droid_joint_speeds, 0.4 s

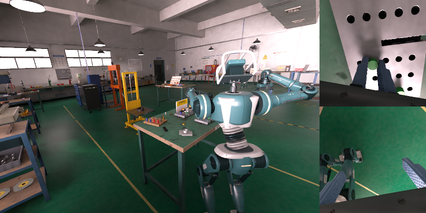R joints 40 102 -6 118 -64 115 -151, 269 -419 266, 0 0 -100, 0 -100 0, 110. L joints 101 0 -114 64 -69 74 -11, 521 -29 45, 0 0 -100, -94 -33 0, 19. Torso joints 325. Base. Camera -877 536 568, 96 -2 -27, -4 -100 -6

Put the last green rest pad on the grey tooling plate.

[0.00, 0.00, 0.00, 0.00, 0.00, 0.00, 0.00, 0.00, 0.00, 0.00, 0.00, 0.00, 0.00, 0.00, 0.00, 0.73, 0.000, 0.000, 0.000, 0.000]
